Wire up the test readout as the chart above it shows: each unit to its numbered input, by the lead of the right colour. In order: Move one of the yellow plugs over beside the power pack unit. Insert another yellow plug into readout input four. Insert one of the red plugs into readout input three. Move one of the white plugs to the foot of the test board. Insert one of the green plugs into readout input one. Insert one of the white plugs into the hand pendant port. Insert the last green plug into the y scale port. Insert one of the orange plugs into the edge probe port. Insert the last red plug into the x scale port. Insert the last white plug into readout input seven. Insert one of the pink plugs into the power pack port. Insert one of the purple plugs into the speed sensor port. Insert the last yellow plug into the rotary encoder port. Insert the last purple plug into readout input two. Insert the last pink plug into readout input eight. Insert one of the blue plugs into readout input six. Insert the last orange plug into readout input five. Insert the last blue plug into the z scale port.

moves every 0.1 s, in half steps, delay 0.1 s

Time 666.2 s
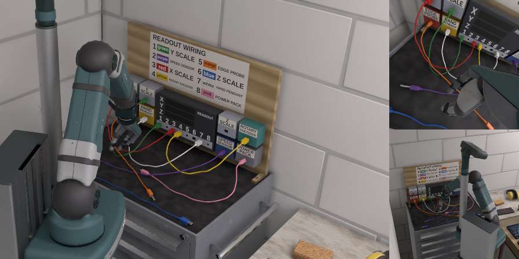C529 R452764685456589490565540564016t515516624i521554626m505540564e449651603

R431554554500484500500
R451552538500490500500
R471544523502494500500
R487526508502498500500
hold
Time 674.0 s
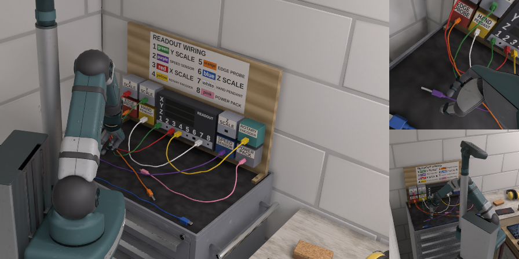C529 R442776695458589485559539571017t515509625i521543618m505540564e446661614

hold
Rt501500500
Rt500501500
hold
R498500502502502500500
R496500503504504500500
R493500507508508503500
R491502509510512503500
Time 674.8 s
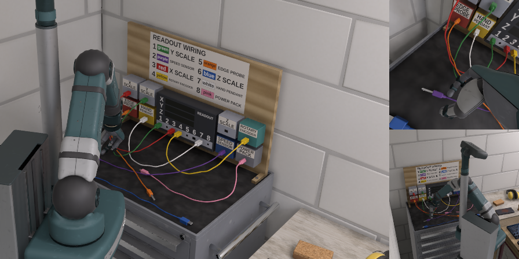C529 R441776696457589488560538570017t515509625i521543618m505540564e446660613

R491506509511512505500
R491510507513514506500
R495514505515516508500
R498516502515518508500
R500518498511516507500
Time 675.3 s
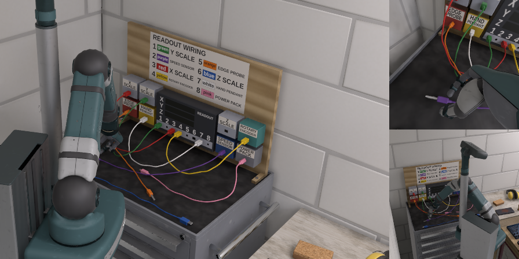C529 R439779699451587507568534565017t515509625i521543618m505540564e445661614

R500516496509512505500
R500514496
R500510498
hold
hold
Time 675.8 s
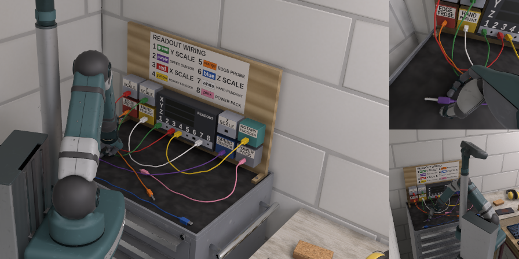C529 R439782699449585513571533563017t515509625i521543618m505540564e445662615

hold
R498498498
R496498500
hold
R498500500
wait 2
Rt499514500
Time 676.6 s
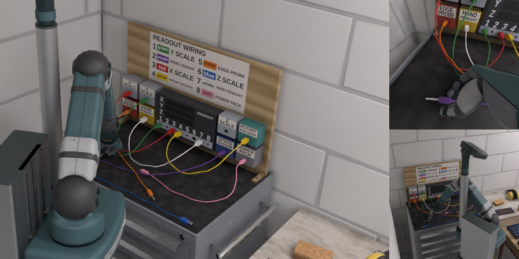C529 R438782698449585513570533563017t515509625i521544618m505540564e445662615

Rt498513500
Rt499513500
Rt500511500
Rt500511500i499499499
Rt500512500i499497498
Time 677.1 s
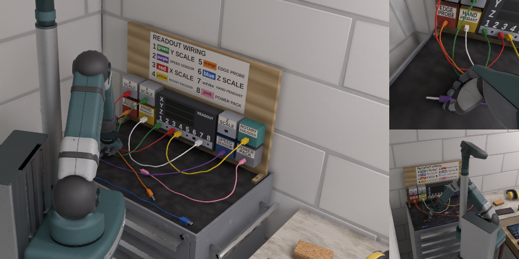C529 R438782698449585513570533563005t513522626i521545619m505540564e445661615

Rt500514498i499495496
Rt502518497i500493496
Rt503520496i500491495
Rt504520495i500492496
hold
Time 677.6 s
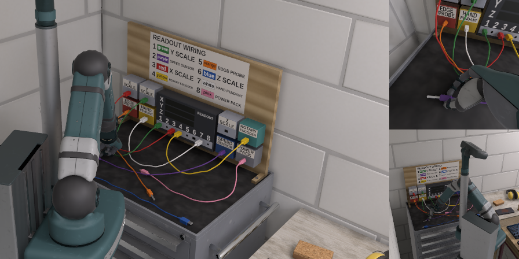C529 R438782698449585513570533563002t513526626i520546619m505540564e445661614

hold
R502492498500502500500t504515497i500494497
R504480499t506520495i500492496
R508466499500502500500t507520494
R513458496500504500500t507521494i501491495
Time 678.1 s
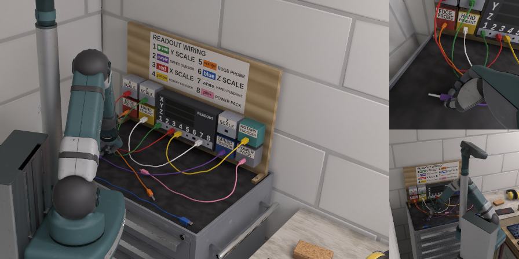C529 R439778698449585514571533562002t515527626i518548620m505540564e445659612

R519456492498508502500
R526458489495514505500t503521494
R530460488493518507500
R530464488493520507500
R532470488493522509500
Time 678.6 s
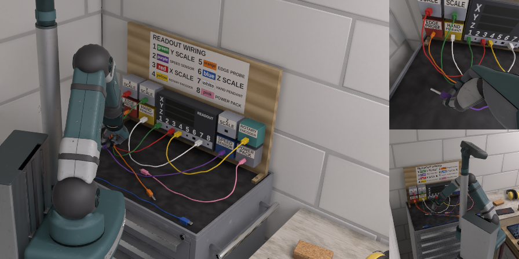C529 R446767696447583517577539551002t517528626i518549620m505540564e447653605

R533474490493524509500
R533478492495524509500
R533482494497524508500
R531484494497524508500
R529484496495524509500
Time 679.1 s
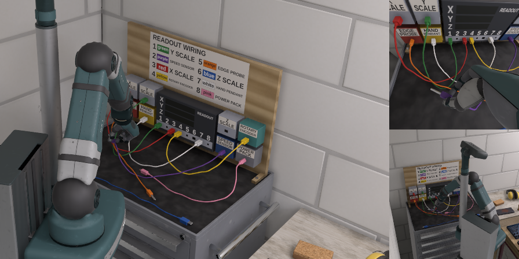C529 R454761694445579526583548530002t517528626i518549620m505540564e450650601

R529486497497526510500
R529488497497526508500
R529490497497524508500
R528490499497524508500
R526492501497526508500
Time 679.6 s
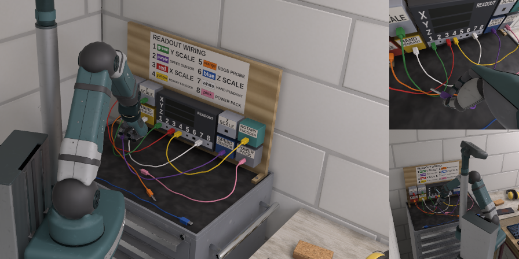C529 R462758694446576537583555509002t517528626i518549620m505540564e452650600

R524494503499526508500
R522496505499524508500
R522496505497524508500
R519498506499526508500
R517500508499526508500
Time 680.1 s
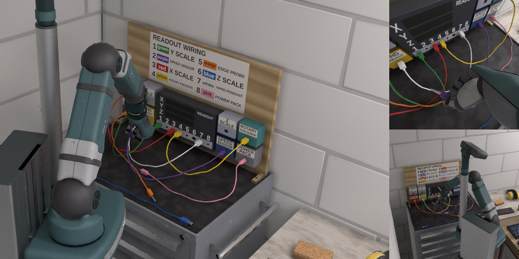C529 R467756696450572548578562489002t517528626i518549620m505540564e454651601

R515500508499526508500
R513500508499526508500
R513502506499526508500
R513502506499524508500
R513500508499524508500
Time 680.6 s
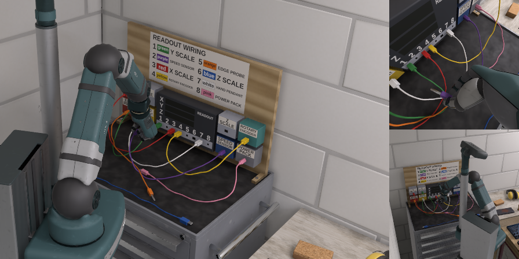C529 R471757699458569559568567470002t517528626i518549620m505540564e455652603

R513500510499526508500
R511502509499526508500
R513502512499526508500
R512500514499526508500
R514500516499526506500
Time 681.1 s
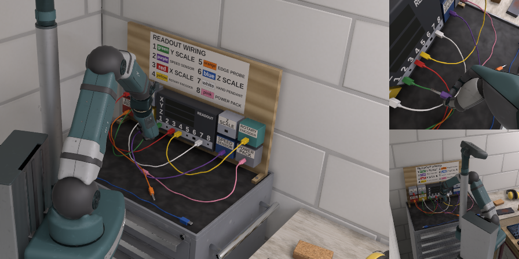C529 R475757702468567567553571454002t517528626i518549620m505540564e456654605

R514502518499524506500
R515504522499524506500
R519506527499524506500
R522508531499524506500
R524512533499520506500
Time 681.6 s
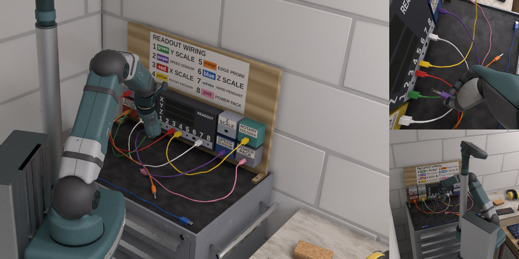C529 R480758709480566573537574443002t517528625i518549620m505540564e458660611

R524516533500516504500
R521514527500512502500
R516510520500508502500
R507504509
R502500502
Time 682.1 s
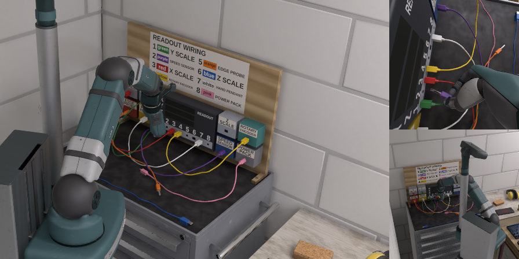C529 R485761716486566574529574439002t517528625i518549620m505540564e460667617

hold
hold
hold
R502500500500496498500
R502500500500492498500
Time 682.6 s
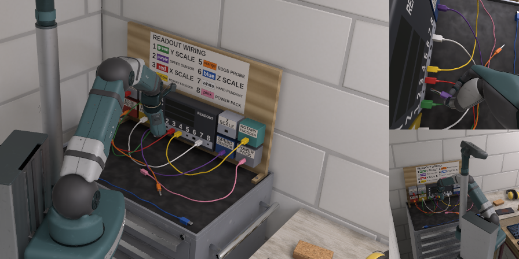C529 R485761716485566574530574440002t517528625i518549620m505540564e460667617

R502500500502488496500
R504500500503486494500
R504500500503484494500
R504502502503484494500
R506504503501484494500
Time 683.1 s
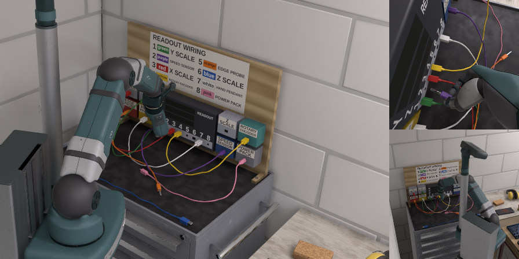C529 R486762716478565573541574446002t517528625i518549620m505540564e461666616

R506504503501484494500
R505504505503486494500
R505506507502490496500
R505508507
R505508507500498500500
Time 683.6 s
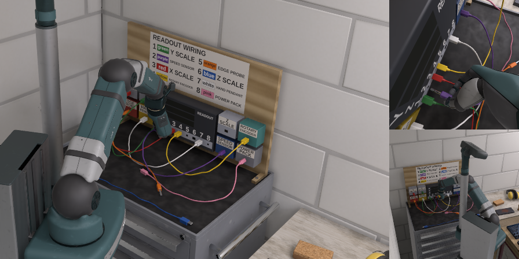C529 R487763718473565571549572452002t517528625i518549620m505540564e462668617

R503506504
R503506504500500500500
R503506504
R503504504
hold
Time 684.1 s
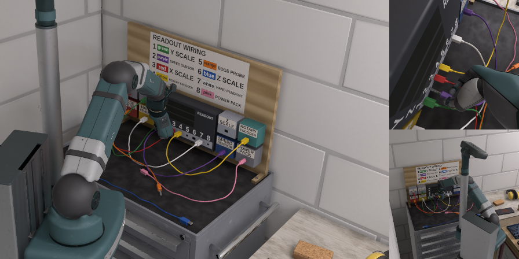C529 R488765719473566570550572452002t517528625i518549620m505540564e463670619

hold
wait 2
R502502500
R502502502
R502500502
R504500502
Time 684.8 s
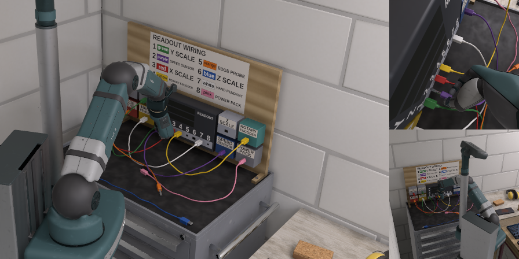C529 R489765720473566570550572452002t517528625i518549620m505540564e463670619

R504500502
R503500504
hold
R501500504
R503500504
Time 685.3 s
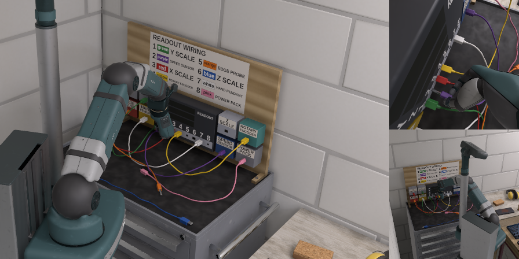C529 R489765721473566571550572452002t517528625i518549620m505540564e463671620

R503502504
hold
hold
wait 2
R502502502
R503502504
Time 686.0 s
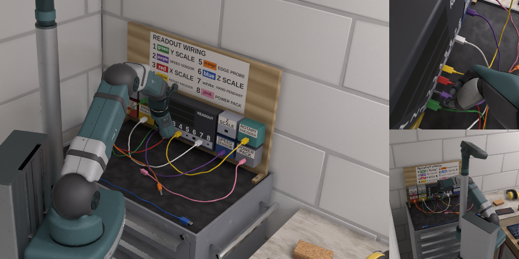C529 R490766721473566571550572452002t517528625i518549620m505540564e463672620

hold
R501502504
R503502504
R503502504
R503502506
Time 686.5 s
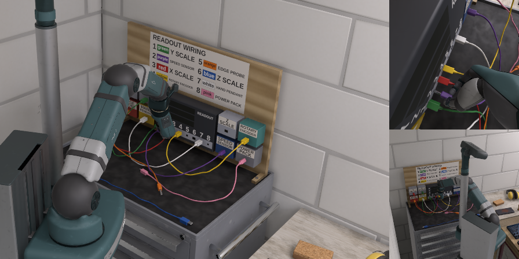C529 R490766721473566570550572452002t516528625i518549620m505540564e464673621

hold
hold
R503500506
hold
hold
R503502506
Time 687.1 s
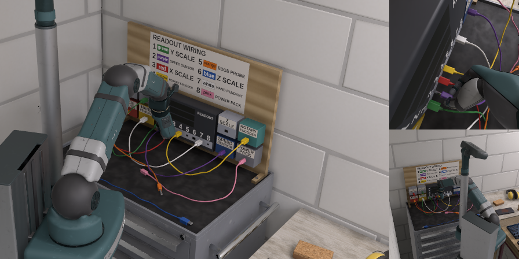C529 R490766722473566570550572452001t515528625i518550620m505540564e464673621

hold
R503502504
R501504504
hold
hold
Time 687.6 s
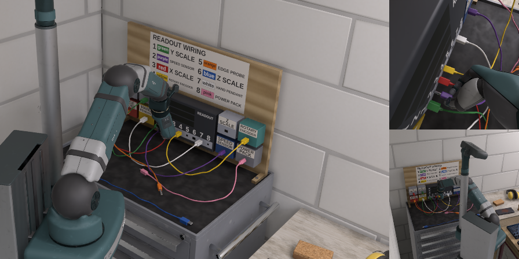C529 R490767722473566571550572452001t515528625i518550620m505540564e464673621

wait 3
R501504504
hold
R501504506
R503504506
R503502506
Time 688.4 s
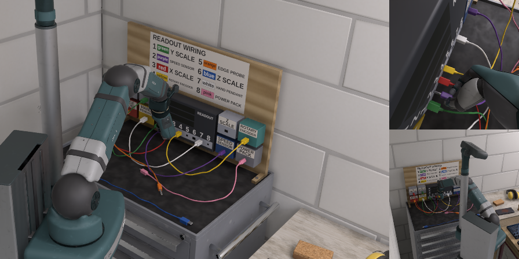C529 R490767722473566571550572452001t515528625i518549620m505540564e464674621

R503502508
R503502508
R503502506
hold
hold
R501502504
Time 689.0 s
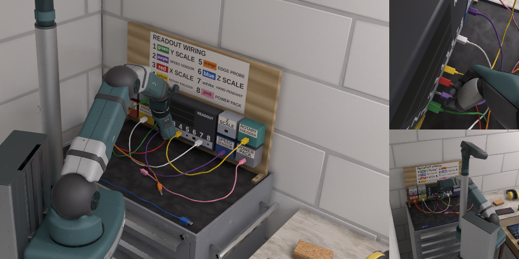C529 R490767722473566570550572452001t515528625i518550620m505540564e464674621

R500502502
R498502502
R498502500
hold
hold
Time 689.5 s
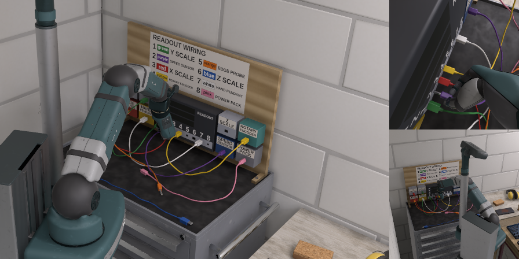C529 R490767722473565571550572452002t516528625i518549620m505540564e464673621

Rt499492499i499503502
Rt500489500
Rt501487500
Rt501486499i499505502
Rt499490499i499505502
Rt499496499i499504501
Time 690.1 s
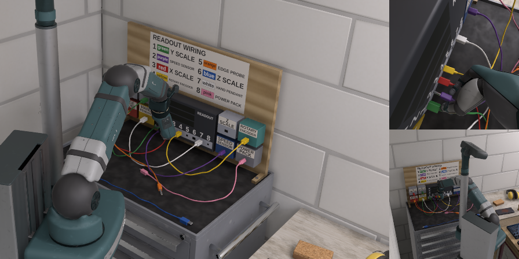C529 R490767722473566571550572452018t516512625i517551622m505540564e464673621

Rt499500500i500501500
Rt499502500i501500500
hold
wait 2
R500502500
R498502498
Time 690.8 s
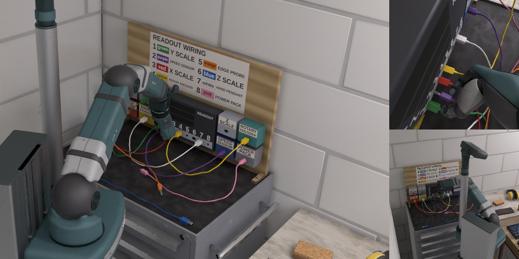C529 R490767722473566571550572452019t515512624i518551622m505540564e464673621

R497504496502504500500i499501500
R495506493504510502500
R493506493506514503500
R491504495507516505500i500502501
R491504495507518505500t500503500i501501502
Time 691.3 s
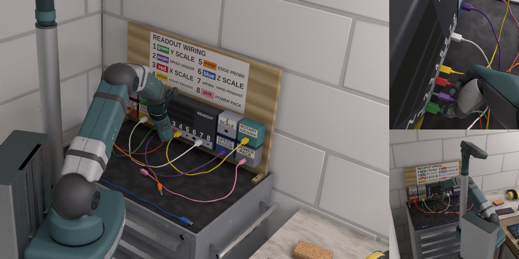C529 R489768720480561576542576450019t515512624i518551622m505540564e463671619

R490504497507518505500t500504500
R489504495507518505500t500504500i502500501
R489502495507516505500t500503500i502501501
R491500495505512505500
R493500495504508502500
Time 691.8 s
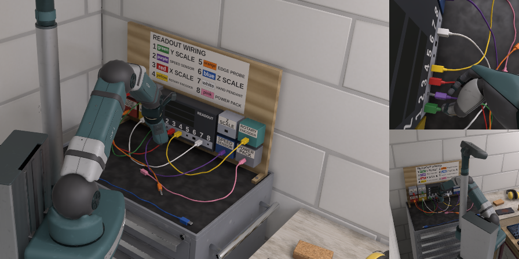C529 R487768719488556582532580450015t515516624i520552624m505540564e461669618

R496500498504504502500i501500500
R498502500502502500500t500501500
hold
R500500500
Rt500511500i500495497
Rt499511501
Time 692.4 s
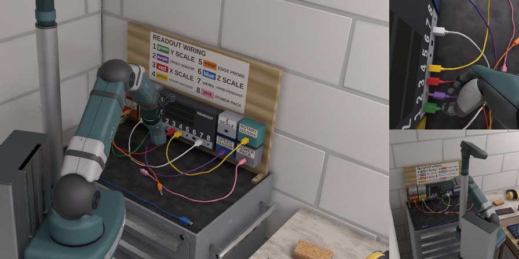C529 R486769719489555583531581450013t515517624i521552624m505540564e460668618

Rt500511500i499495497
Rt500510500i499496497
hold
Rt501506499i500496497
Rt501508498i500495496
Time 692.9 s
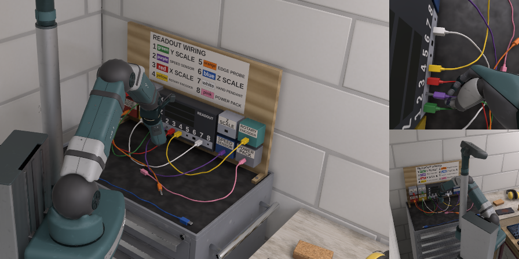C529 R486769719489555583531581450000t514531625i520546620m505540564e460668618

Rt502510497i500493495
Rt503511497i499491494
Rt503511497i498490493
Rt503512497
hold
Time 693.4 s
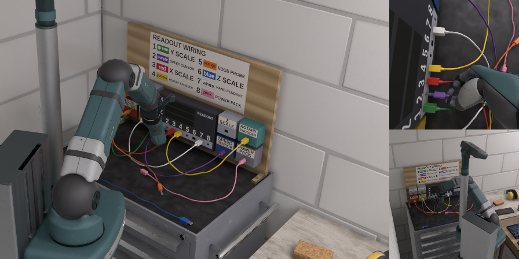C529 R486769719489555583531581450000t515534624i521545618m505540564e460668618

hold
R500498500
R502498502
R503498504
R505498505
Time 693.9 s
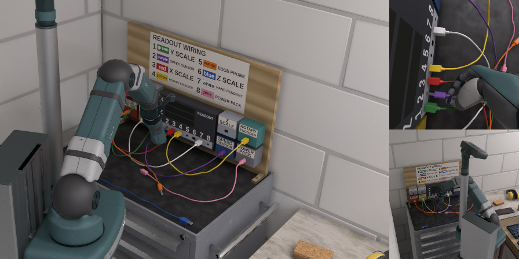C529 R487768720489555583531581450000t514534624i521546618m505540564e461668618

R505498507
R505498507
R507500509
R507500509t502500500i499492496
Rt503500500i499491495
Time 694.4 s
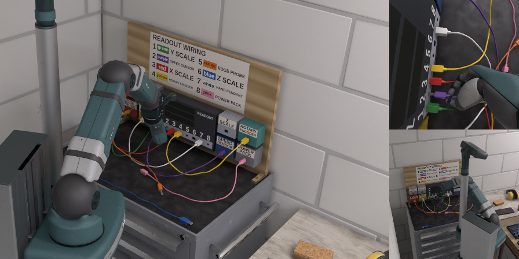C529 R487769721489555583531581450000t514532625i522545618m505540564e461669619

Rt504500500i498491494
Rt505503500i497491493
Rt506506500i498490493
Rt506508499
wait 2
R503496504
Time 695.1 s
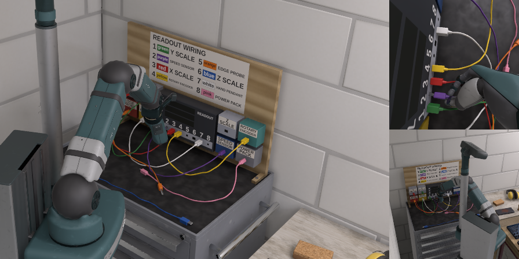C529 R488769721489555583531581450000t514531625i520543617m505540564e461670619

R505496507t501505498i499496498
R505498507t502507497i499494497
R505498507t502509497i500492496
R507498509t505510497i500491494
R509496511t505512497i498490493
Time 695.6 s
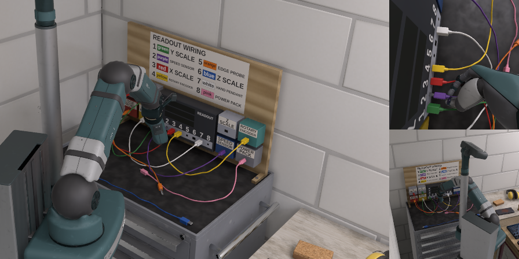C529 R488769722489555583531581450000t513532624i520544617m505540564e461670619

R509496511t507513497
R509496511
R511496511t502502501i499496498
R510496513t504502500i499494496
Rt505504500i499491495
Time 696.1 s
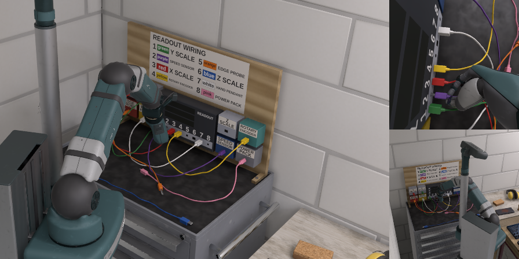C529 R489769722489555583531581450000t513532625i520544617m505540564e462671620

Rt508506499
Rt510508499
Rt511509498i499491494
hold
Rt501503499i500497498
Rt502505498i499495497
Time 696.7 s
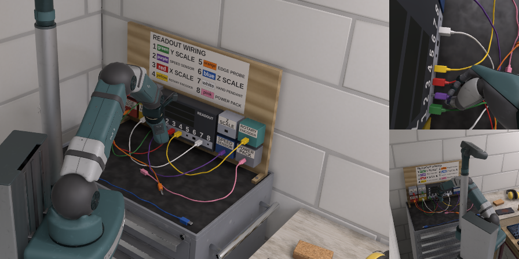C529 R489769722489555583531581450000t514532625i521544617m505540564e462671620

Ri499493496
R507496509t504506498i499491495
R507496509t505507498
R509496511t507509498i500491494
R508496513
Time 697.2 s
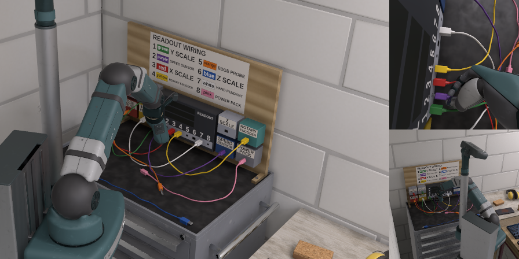C529 R489769722489555583531581450000t513532624i520543617m505540564e462672620

R508496513
R508496513
R508494513
hold
hold
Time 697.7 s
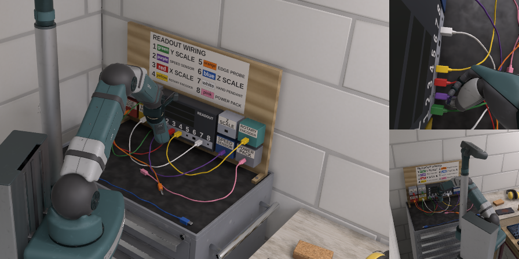C529 R489769723489555583531581450000t514533624i520543616m505540564e462672620

hold
R505496509
R503496506
R500496502
R498496498
R497496496
R495496493t501502500i500492495
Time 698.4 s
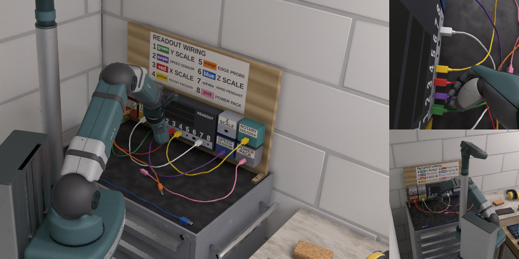C529 R489769723490555583531581450000t515532624i520543617m505540564e462671620

R495496491t501504500i500494496
Rt502506500i500495497
R497496494500500500500t502509499i500496497
R497496496t502511498i500497498
Rt502511497
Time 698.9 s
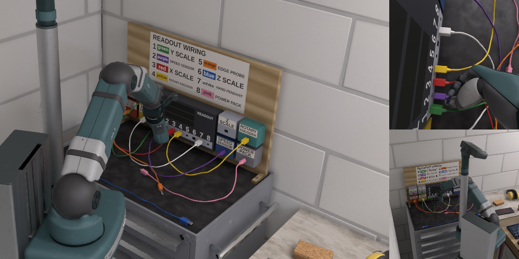C529 R489769722490555583531581450000t515532626i520544617m505540564e462671620

Rt499496499i500499500
Rt500493499i500499500
Rt501493499
Rt500490499
Rt499491500
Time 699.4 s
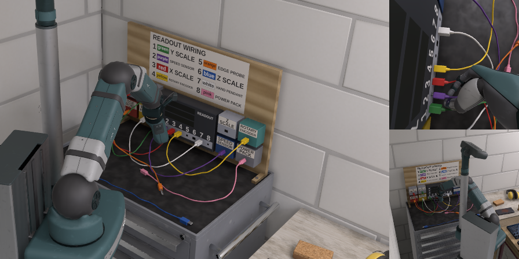C529 R488769722489555583531581450003t515525624i520545618m505540564e461670619

Rt499495500
hold
Rt500501500
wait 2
R500496498
R500492498
hold
